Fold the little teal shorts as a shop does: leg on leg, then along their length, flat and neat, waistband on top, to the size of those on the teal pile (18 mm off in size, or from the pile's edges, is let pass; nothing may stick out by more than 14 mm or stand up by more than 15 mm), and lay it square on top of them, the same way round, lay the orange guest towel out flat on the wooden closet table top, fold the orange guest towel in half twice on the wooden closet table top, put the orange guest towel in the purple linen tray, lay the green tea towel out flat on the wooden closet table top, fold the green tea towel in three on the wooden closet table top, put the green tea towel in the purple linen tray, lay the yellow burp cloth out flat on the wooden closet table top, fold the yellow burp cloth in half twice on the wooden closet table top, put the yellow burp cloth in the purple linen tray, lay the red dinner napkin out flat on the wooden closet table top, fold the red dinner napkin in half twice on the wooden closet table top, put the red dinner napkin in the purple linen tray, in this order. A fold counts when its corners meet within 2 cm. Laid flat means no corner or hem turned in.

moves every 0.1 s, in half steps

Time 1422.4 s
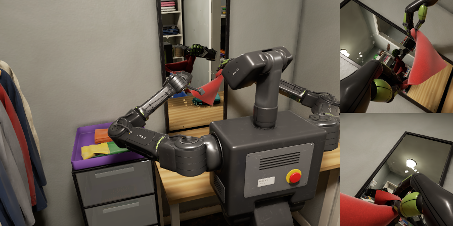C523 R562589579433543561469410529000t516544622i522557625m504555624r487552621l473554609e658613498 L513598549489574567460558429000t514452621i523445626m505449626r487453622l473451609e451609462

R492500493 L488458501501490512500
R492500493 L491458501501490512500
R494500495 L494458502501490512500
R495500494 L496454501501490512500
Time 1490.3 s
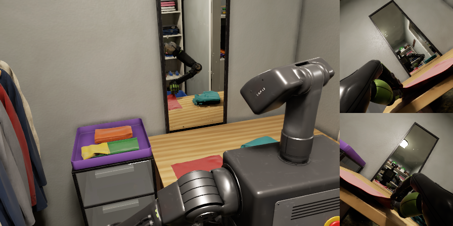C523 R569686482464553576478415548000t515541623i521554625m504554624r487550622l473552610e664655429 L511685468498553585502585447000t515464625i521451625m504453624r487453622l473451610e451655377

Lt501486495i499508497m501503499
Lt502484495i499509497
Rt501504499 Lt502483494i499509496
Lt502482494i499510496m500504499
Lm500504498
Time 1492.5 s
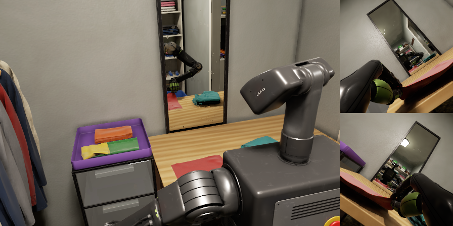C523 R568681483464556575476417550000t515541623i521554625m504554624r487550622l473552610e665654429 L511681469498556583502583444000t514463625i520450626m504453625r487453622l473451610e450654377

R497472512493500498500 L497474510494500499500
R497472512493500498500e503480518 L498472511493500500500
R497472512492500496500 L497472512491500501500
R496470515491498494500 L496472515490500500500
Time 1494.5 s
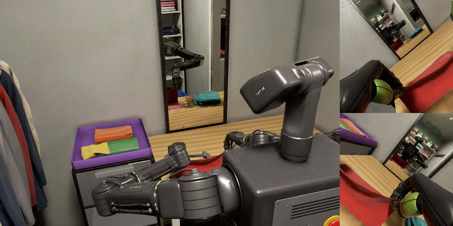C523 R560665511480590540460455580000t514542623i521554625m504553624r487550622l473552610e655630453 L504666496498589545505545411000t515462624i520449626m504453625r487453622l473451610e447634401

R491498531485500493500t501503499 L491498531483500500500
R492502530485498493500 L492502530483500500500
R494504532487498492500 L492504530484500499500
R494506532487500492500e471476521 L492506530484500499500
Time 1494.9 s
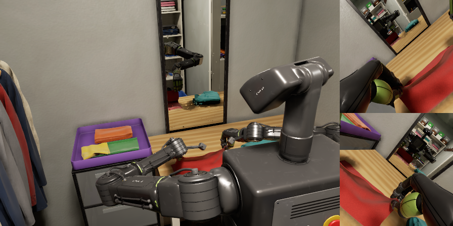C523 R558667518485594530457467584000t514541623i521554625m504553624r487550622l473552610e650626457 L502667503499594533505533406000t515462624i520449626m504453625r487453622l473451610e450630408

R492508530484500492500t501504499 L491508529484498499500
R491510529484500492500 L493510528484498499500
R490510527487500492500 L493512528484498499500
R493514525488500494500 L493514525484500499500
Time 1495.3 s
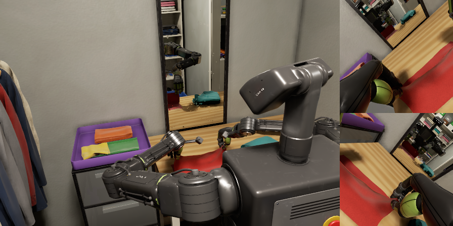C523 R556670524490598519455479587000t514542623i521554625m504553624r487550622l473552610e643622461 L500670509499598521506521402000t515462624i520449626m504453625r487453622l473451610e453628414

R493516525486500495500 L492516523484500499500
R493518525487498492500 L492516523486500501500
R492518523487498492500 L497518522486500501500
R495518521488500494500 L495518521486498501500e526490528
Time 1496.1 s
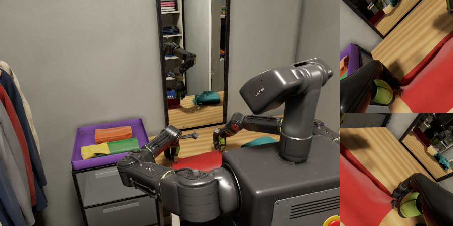C523 R554680533500600500454501589000t514542623i521554625m504553624r487550622l473552610e627621465 L498680518500600499506499400000t515462624i520449626m504453625r487453622l473451610e463626424

R498522514491500494500 L497518512489500498500
R498518511491500494500 L497516510490498500500
R498514507492500496500 L498516507493498500500
R499512506496500498500 L499516506494500499500t502483494
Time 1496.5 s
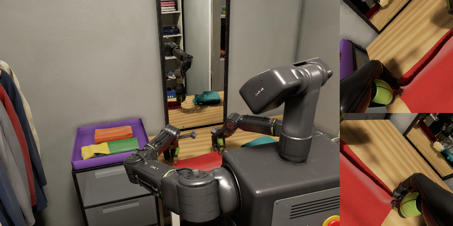C523 R554684536504600493454508588000t514542623i521554625m504553624r487550622l473552610e618622465 L497684520501600492507492401000t515462624i520449626m504452625r487453622l473451610e468627428

R501512504496500498500 L501514504496500501500
R500512503496500498500 L501512504496500501500
R498510501 L500510503496500501500
R500506500499500498500 L500506503
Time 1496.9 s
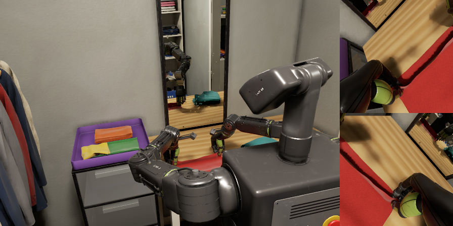C523 R553687537505599490454511588000t514542623i521554625m504553624r487550622l473552610e614624464 L497687521501599489507489401000t515462624i520449626m504452626r487453622l473451610e472628430

R501502502 L500502500498500501500
R502498499499500498500
hold
hold
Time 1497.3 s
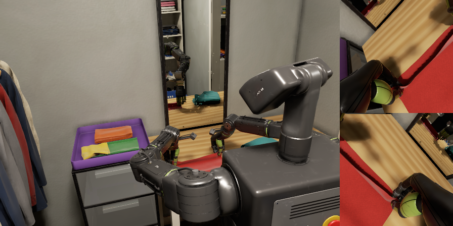C523 R553687537506599489454512588000t514542623i521554625m504553624r487550622l473552610e612624464 L497687521500599488507488401000t515462624i520449626m504452626r487453622l473451610e473628430

hold
hold
hold
L502496496499500498500
hold
L500496497500500500500
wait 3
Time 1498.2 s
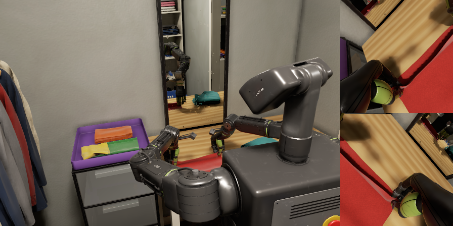C523 R553687537506599489454512588000t514542623i521554625m504553624r487550622l473552610e612624464 L497687521501599488507488401000t515462624i520449626m504452626r487453622l473451610e473628430

R500502500 L503502500
R498504501497500500500 L501504502497500500500
R500508503 L501508504
R499508506496500498500 L499508506497500500500
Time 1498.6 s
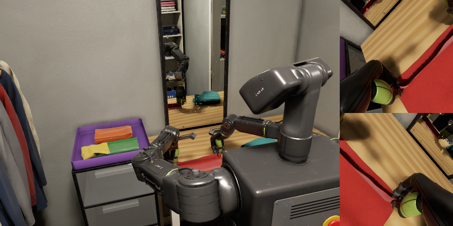C523 R553688538506599488454513588000t514542623i521554625m504553624r487550622l473552610e609624464 L497688522501599486507486401000t515462624i520449626m504452626r487453622l473451610e475628431

R499510506 L501510504497500500500
R497508502499500498500 L500508503
R500506500 L500506503498500501500
R500506500 L500504503
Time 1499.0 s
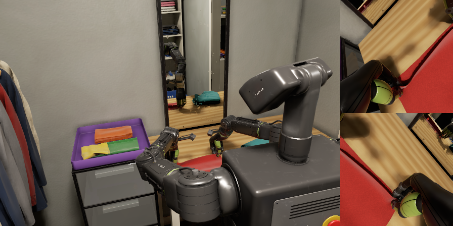C523 R552691540507599486454516587000t514542623i521554625m504553624r487550622l473552610e601624462 L496691523501599484507484401000t515462624i520449626m504452626r487453622l473451610e478628433

R503504500 L500502503
L500502500
R502498496 L502502499
Lt503479492i499515494m501506497
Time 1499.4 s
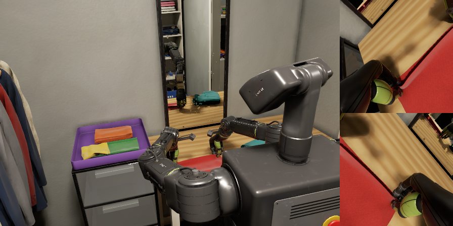C523 R552692540507599486454516587000t514542623i521554625m504553624r487550622l473552610e597624461 L496691524501599484507484401000t515462624i520449626m504453625r487453622l473451610e479628434

Lt503476490i499517493m501507496
Lt504473488i499518492m500508496
Lt504469486i499520491m500509495
Lt505466483i498521489m501510494
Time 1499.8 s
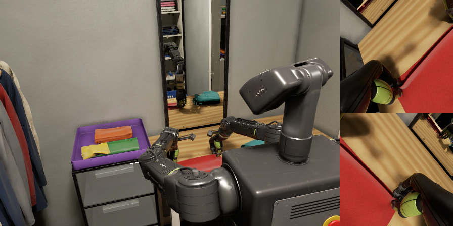C523 R552692541507599486454516587000t514542623i521554625m504553624r487550622l473552610e596624461 L496691524501599484507484401000t514462624i521450625m503454625r487453622l473451610e480628434

Lt505465482i498522489
hold
Li497520490
hold
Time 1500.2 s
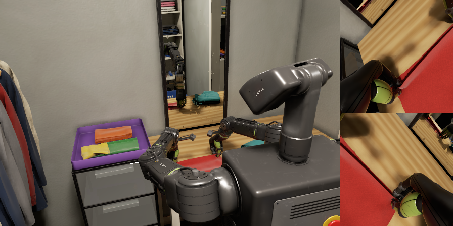C523 R552692541507599486454516587000t514542623i521554625m504553624r487550622l473552610e596624461 L496692524501599484507484402000t513458623i521451625m502453625r487453622l473451610e480628434

hold
R504496495501500502500 L499498498503500500500
R503496498504500502500 L498498501
R504496499507500502500 L500498503506500501500
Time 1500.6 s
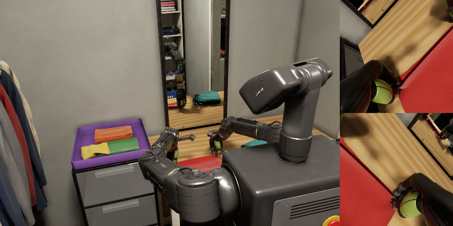C523 R552692541506599488454514588000t515542623i521554625m504553624r487550622l473552610e599625462 L496692525501599485507485401000t513458623i521451625m502453625r487453622l473451610e479629434

R504496499508500504500t501505499i499496499 L499496506507500500500t506470484
R504498499508500504500t501503499i499497499r500501500l500501500 L498498504507500500500t505476488i498516492m502506496r500498500l500498500
R500498500508500504500t501498501i499500500m500503501r500505500l500505500 L500498503507500500500t503490496i499504497m502500498r500494500l499494500
R500498500508500504500t500494501i500503500m500504501r500508500l500507500 L501500502510500500500t502504501i500491501m501491500r500490500l500490500
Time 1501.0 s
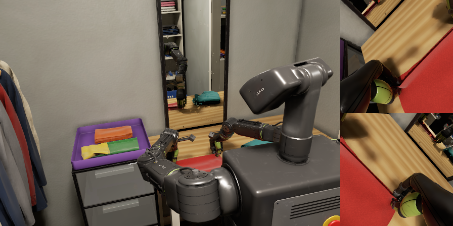C523 R552692542504600494454507588000t515541623i521555625m504555625r487553622l473555610e605626463 L496692526501600491507491401000t513457623i521449625m503450625r487450622l472448610e478629433

R500498500506500505500t500492501i500506500m500506501r500507500l500507500 L501500502510500500500t502505502i500494500m502492500r500492500l500495500
R499498498505500504500t500493501r500507500l500506500 L503498500510500500500t502511502i500491499m502489500r500492500l499492500
R499498498507500502500t500494500i500505500m500505500r500506500l500506500 L503500500510500500500i500492499m501493500l500495500
R499498498508500504500t500496500i500506500m500505500r500505500l500506500e513500501 L501500502511500502500t500508500i500492500m500493500r500493500l500494500
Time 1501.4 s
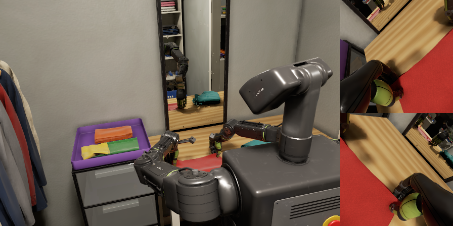C523 R551692543501600499454502589013t515533624i521561625m504561625r487561622l473563610e608627463 L496692527500600499507499400012t515466624i521439625m505439625r487440622l472439610e476631431

R499498498509500506500t500495500m500505500r500504500l500505500e516500501 L501498502511500502500t500506500l501494500
R498496501512500506500t501492500i500505500m500505500r500505500l500506500 L501498502513500501500t500509500i500495501m499495501r500493500l500493500
R498498501512500506500t501492500i500504500m500505500r500505500 L501500504513500501500t500509500m500496501l500493500
R500496503512500506500t501490500i500506500m500506500r500507500l500506500 L501498504513500501500t500512499i500494500m500494500r500493500l500493500e495502496
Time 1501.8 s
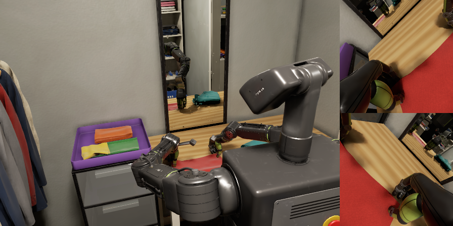C523 R551692544497600507454492588026t515526624i521567625m504567625r487567622l473569610e613627463 L496692529500600508507508401026t514474624i521433626m504433626r487433622l473431610e474632429

R498496504513500508500t501490500m500505500l500505500 L501498504514500502500t501509500i500496500r500496500
R497496502513500508500t501488500i500506500m500506500r500507500l500507500 L501496504516500501500t501512500i500493500m500493500r500493500l500493500
R498496501512500506500t501490500i500505500m500506500r500505500l500506500 L501496504514500499500t501511500i500494500m500494500r500494500l500494500
R498494501511500505500t501490500i500506500m500506500r500506500l500505500 L500494503513500501500t501511500i500494500m500494500r500494500l500494500
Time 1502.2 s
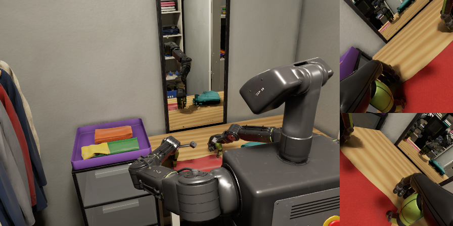C523 R550691546492598516454482587044t515515624i521574625m504575625r487575622l473577610e616628463 L496691531499598518507518402045t515485623i521425625m504426625r487425622l473423610e471633427

R498492501509500506500t501491500i500505500m500505500r500505500l500504500 L501492502511500502500t501510500i500495500m500495500r500495500l500495499
R500488500506500505500t500494500 L503488500508500501500
R500482500505500504500t500496500i500503500m500503500r500503500l500503500 L501484502506500501500i500497500m500497500r500497500l500497500
R502476499504500502500t499502501 L500478500t500499501
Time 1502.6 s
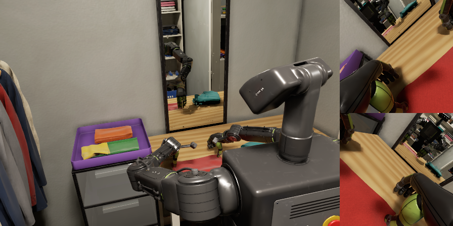C523 R549688547489597520455477586056t516508624i521579625m504579625r487580622l473581610e619629463 L495688532498597523507523403058t515493624i521421625m504421625r487420622l473418609e470634426

R502472496503500500500t499504501i500502500m500502500r500502500l500503500 L499472498t500495501i500498500m500498500r500498500l500498500
R505470494 L501468494t500494501
R506466491501500502500t500502500i500502500m500502500r500502500 L502466493499500498500t500497500i500498500m500498500r500498500l500498500
R506460488 L505462489497500500500
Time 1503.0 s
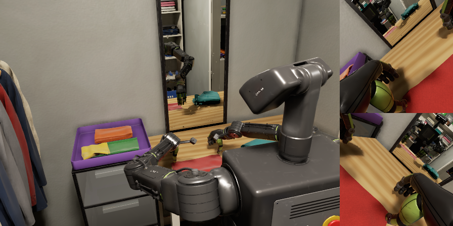C523 R550682546489597522455476586054t515512624i521581625m504581625r487582622l473584610e622627464 L496682531499597523507523403054t515488624i521419625m504419625r487418622l473416609e468632426

R509458486i500502500l500501500e521476505 L503460488m500498500r500498500
R508464484m500501500 L503464488497500500500i500499500
R505472486 L501472492
R503486490 L504484495
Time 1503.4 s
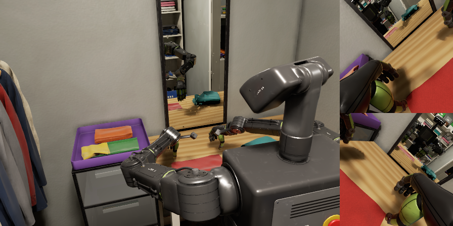C523 R551675543488597522455476586055t515512624i521582625m504582625r487582622l473585610e627623464 L496676529499598521507521403056t515489624i521418625m504418625r487417622l473415609e466628425

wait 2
L500498497
hold
R500496497
hold
R499496496
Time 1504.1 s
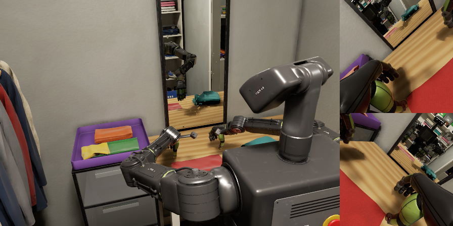C523 R551675543488597521455476586055t515512624i521582625m504582625r487582622l473585610e628622464 L496676529499598521507521402056t515489624i521418625m504418625r487417622l473415609e466628425

hold
hold
hold
R509494486503498500500t500498500i500502500m500502500r500502500l500502500 L509496496498500501500t500502500i500498500m500498500r500499500l500498500
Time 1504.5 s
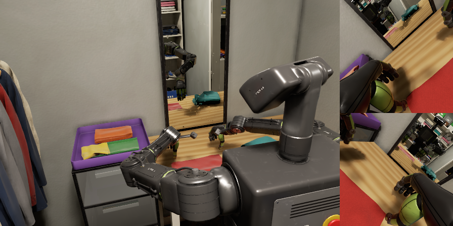C523 R551675543488597522455476586056t515512624i521582625m504582625r487582622l473585610e628622464 L496676529499598521507521402056t515489624i521418625m504418625r487417622l473415609e466628425

R519490471504498502500t500495500i500505500m500505500r500505500l500504499 L520498493497498500500t500505500i500495500m500495500r500496500l500496500
R531486455508498504500m500504500 L533498491494496499500m500496500l500496500
R537486443509496506500t500495500i500504500m500505500r500505500l500504499 L539500489494494499500t500505500i500495500m500495500r500495500l500496499
R540486439509494506500t500496500i500503500m500504500r500504500l500504499 L539500489493494500500t500504500i500496500m500496500r500496500l500497499e520496517
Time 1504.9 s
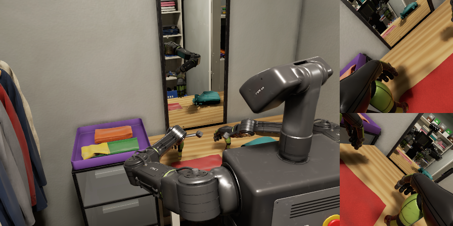C523 R558672533485595527454469583066t515506624i521588625m504588625r487588622l473590609e640624461 L503676527499599517510517402067t515494624i521412625m504412625r487412622l473410609e468628427

R538488440509494506500t500495500i500505500m500505500r500505500l500504499e570508474 L536504488493494500500t500505500i500495500m500495500r500495500l500496499e522496516
R536490441509496506500t500495500i500505500m500504500r500505500l500504499 L536506491493494500500t500505500i500496500m500496500r500495500l499496498e526500516
R535492442509496506500t500495500i500505500m500504500r500505500l500503499 L534506492494494499500t500505500i500495500m500495500r500495500l499495498e528500514
R533496444509494506500t500496500m500504500l500503499 L531508492494494499500
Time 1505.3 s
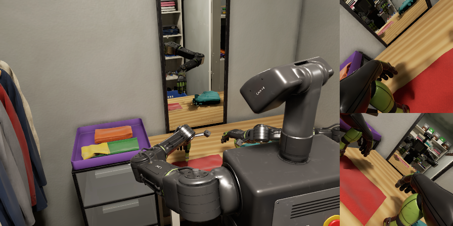C523 R565670521480592534452461579078t515500624i521594625m504593625r487594622l473595607e655626455 L510678526498599512515512402079t515500624i521406626m504406625r487406622l473407608e473628430

R531496445509494506500t500496500i500504500m500504500r500504500l500503499 L530506493494496499500t500503500i500497500m500497500r500497500
R529502444509496506500 L530508493494496499500l500497499
R529502444509496506500t500497500i500503500m500503500r500503500l500503499 L530508493494496499500t500502500i500498500m500498500r500498500l500497499
R529502444509494506500 L527510493494496499500
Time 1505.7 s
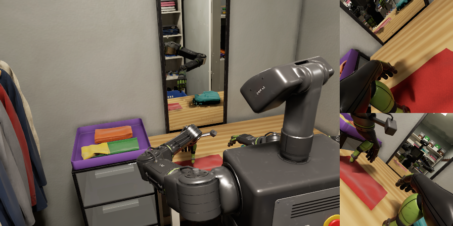C523 R572670510474588539452453574086t515496624i521597625m504597625r487598622l473598606e666630446 L517680525498600507518508402084t515503624i522403626m504404625r487403622l472403606e478629432

R526502444509494506500t500497500i500503500m500503500r501503500l500503499 L525512494496496498500t500502500i499498500m500498500r500498500l500498499
R524506445508496507500 L525516494496496498500
R524508448508496507500t500497500i500503500m500503500r500503500l500502499 L525516494497496500500t500502500i500499500m500498500r501498500l500498499
R522510449509494506500 L524516495496498501500
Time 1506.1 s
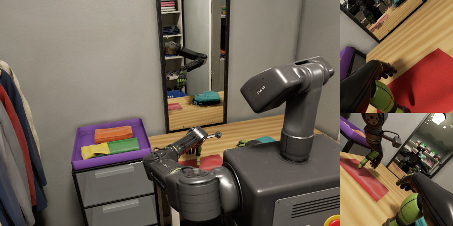C523 R577672499469584544452446569093t515493624i521601625m504600625r488601622l473600605e675633436 L523684524499600505521505402088t515505624i521402626m504402625r487401622l473403606e483630434

R521512450509494506500t500498500i500502500m500503500r500502500l499503499e530506460 L524516495494498499500t500501500i500499500r500498500l500498499
R517510458506496505500e522504469 L518514494496496498500m500499500r500499500
R509508469505498504500e513504478 L512508496
R503502483 L504502499
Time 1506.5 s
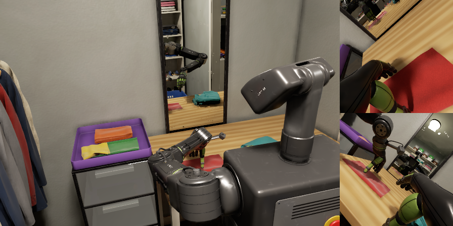C523 R581674491465581547452441565096t515491624i521603625m504602625r488602622l472600605e680634428 L527687523500600502522502403090t515506624i521401625m504401625r488400622l473402605e487632435

hold
L498500497
hold
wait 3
R499500498 L496498498
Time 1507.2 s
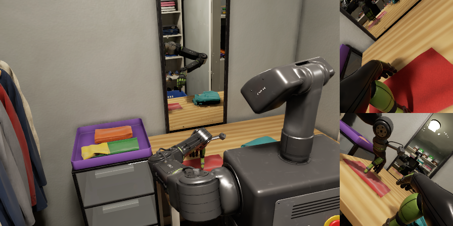C523 R581674491465581547452441565096t515491624i521603625m504602625r488602622l472600605e680634428 L527687523500600502522502403090t515506624i521401625m504401625r488400622l473402605e487632435

hold
hold
hold
L499502498
L500510497
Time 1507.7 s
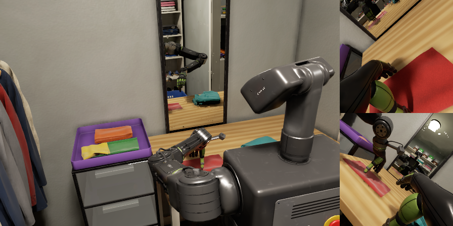C523 R581674491465581547452441565096t515491624i521603625m504602625r488602622l472600605e680634428 L526687523500600502522502403090t515506624i521401625m504401625r488400622l473402605e487632435

L499518496
L498520494
L499516496
L499512496
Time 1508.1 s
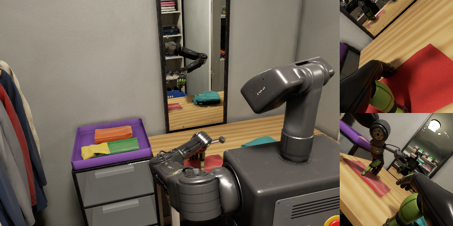C523 R581674491465581547452441565096t515491624i521603625m504602625r488602622l472600605e680634428 L526691523500600502522502403090t515506624i521401625m504401625r488400622l473402605e488634435

L501508494500504500500
L501504492500510500500
L502504489500518500500
L502504489500522500500
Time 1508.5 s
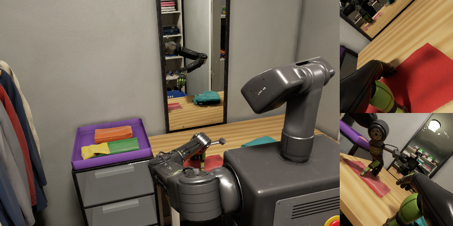C523 R581674491465581547452441565096t515491624i521603625m504602625r488602622l472600605e680634428 L527692522500600502515502401090t515505624i521401625m504400625r488400622l473402605e486635434

L502504489500524500500e482494496
L500504490500524500500t499501500
L500504490500524500500m501501500
L503504490500524500500
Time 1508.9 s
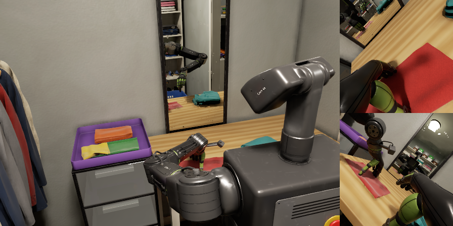C523 R581674491465581547452441565096t515491624i521603625m504602625r488602622l472600605e680634428 L528692520500600502498502400091t516506624i521401625m504400625r488400622l473402605e483633433

L500504490500524500500
L500504490500524500500
L500504490500526500500
L502502489500526500500
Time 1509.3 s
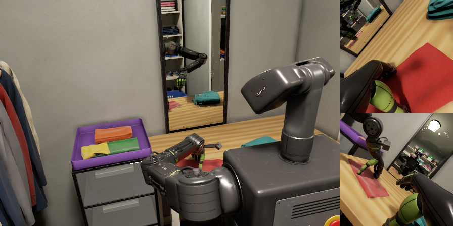C523 R581674491465581547452441565096t515491624i521603625m504602625r488602622l472600605e680634428 L529692519500600502480502402091t516506624i521401625m504401625r488400622l473402605e480633432

L500502490500524500500t498500500
L502502489502524499500
L502504489500524500500
L500504490500524500500t499499500
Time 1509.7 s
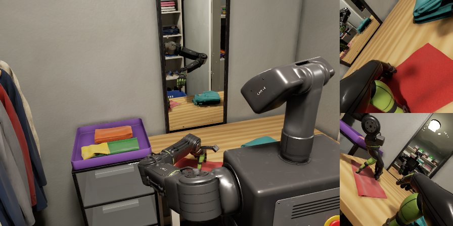C523 R581674491465581547452441565096t515491624i521603625m504602625r488602622l472600605e680634428 L529692518500600502464502407090t515506624i521401625m504401625r488400622l473402605e478633431

L500504490500524500500
L500504490500524500500
L500504490499526498500
L500504490499526498500
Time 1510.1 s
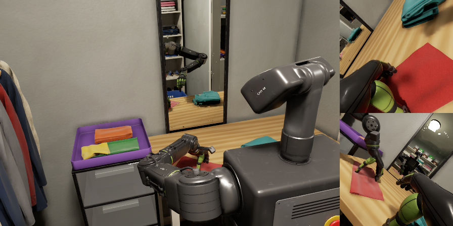C523 R581674491465581547452441565096t515491624i521603625m504602625r488602622l472600605e680634428 L530692516501600501448502415090t515505624i521401625m504401625r488400622l473402605e478633431

L502504489500524500500
L502504489500524500500
L502504489500524500500
L502504489500526500500
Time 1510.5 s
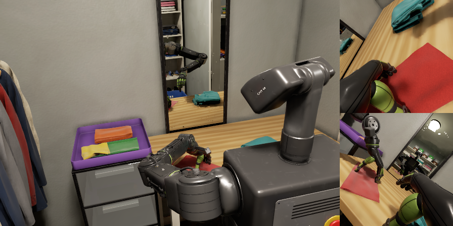C523 R581674491465581547452441565096t515491624i521603625m504602625r488602622l472600605e680634428 L531692515501600501434502425090t515505624i521401625m504401625r488400622l473402605e479634431

L502504489500526500500t500501500
L502504489499524498500
L502504489499524498500
L501504487500526500500
